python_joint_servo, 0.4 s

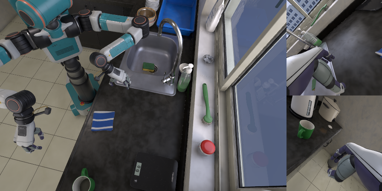R joints 121 53 -104 102 67 -89 86, 609 -289 962, 0 0 -100, 79 -62 0, 28, tips 15 26 122, 24 69 123, 6 70 123, -8 31 78, -18 32 71. L joints 108 46 -97 127 68 -108 126, 480 181 881, -4 -2 -100, -65 -76 4, 84, tips 15 1 122, 22 -97 121, 4 -99 123, -12 -99 119, -28 -97 101. Torso joints 266. Camera 1000 -19 1721, -40 29 -87, 54 84 3
right.servo_j([2.112, 0.919, -1.813, 1.786, 1.164, -1.549, 1.506])
right.gripper.move(0.028)
right.move_thumb(0.015, 0.026, 0.122)
right.move_index(0.024, 0.069, 0.123)
right.move_middle(0.006, 0.070, 0.123)
right.move_ring(-0.008, 0.031, 0.078)
right.move_little(-0.018, 0.032, 0.071)
left.servo_j([1.881, 0.805, -1.688, 2.216, 1.181, -1.889, 2.194])
left.gripper.move(0.084)
left.move_thumb(0.015, 0.001, 0.122)
left.move_index(0.022, -0.097, 0.121)
left.move_middle(0.004, -0.099, 0.123)
left.move_ring(-0.012, -0.099, 0.119)
left.move_little(-0.028, -0.097, 0.101)
torso.move(0.266)

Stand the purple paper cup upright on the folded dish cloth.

right.servo_j([2.113, 0.920, -1.812, 1.787, 1.163, -1.550, 1.507])
right.move_thumb(0.015, 0.025, 0.122)
right.move_ring(-0.008, 0.031, 0.077)
right.move_little(-0.018, 0.033, 0.071)
left.servo_j([1.892, 1.063, -1.696, 2.355, 1.107, -1.946, 2.284])
left.gripper.move(0.086)
left.move_thumb(0.015, 0.003, 0.122)
left.move_index(0.022, -0.098, 0.121)
left.move_middle(0.004, -0.098, 0.123)
